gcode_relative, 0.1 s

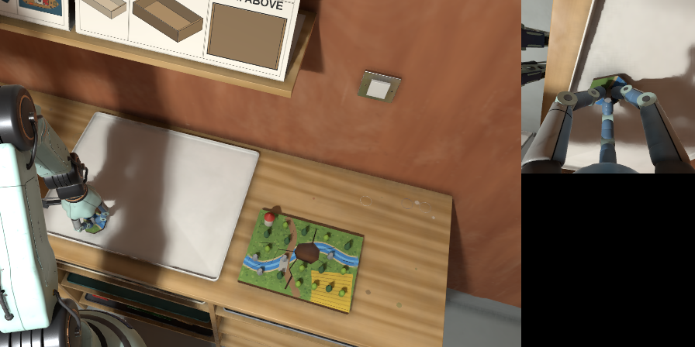R 336 156 40, 0 0 -100, 100 -9 0, 11, tips 0 -13 146, 11 7 146, -13 7 146. Base. Camera -83 -381 1200, 51 10 -85, 27 -96 4

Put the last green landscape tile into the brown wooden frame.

G91 G1 X0.3 Y0.1 Z17.0 A0.0 B-0.1 C1.7 S8.7
